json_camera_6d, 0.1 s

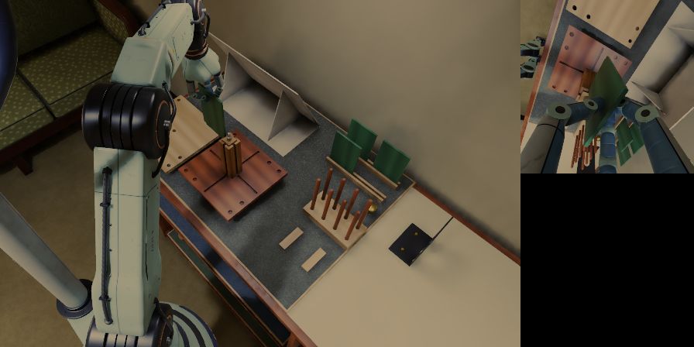R -131 -207 1000, 10 48 87, 73 -63 26, 0, tips 0 -12 146, 5 4 146, -4 4 146. Base. Camera 1876, 0 -56 -83
{"arm": {"position": [-0.131, -0.207, 1.000], "rotation": [-0.673, -0.612, 0.416, 0.733, -0.627, 0.263], "gripper": 0.000, "thumb": [0.000, -0.012, 0.146], "index": [0.005, 0.004, 0.146], "middle": [-0.004, 0.004, 0.146]}, "base": [0.000, 0.000, 0.000]}

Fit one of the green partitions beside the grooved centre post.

{"arm": {"position": [-0.131, -0.199, 1.011], "rotation": [-0.673, -0.612, 0.416, 0.733, -0.627, 0.263], "gripper": 0.034, "thumb": [0.000, 0.015, 0.128], "index": [-0.025, -0.014, 0.116], "middle": [0.027, -0.016, 0.115]}, "base": [0.000, 0.000, 0.000]}
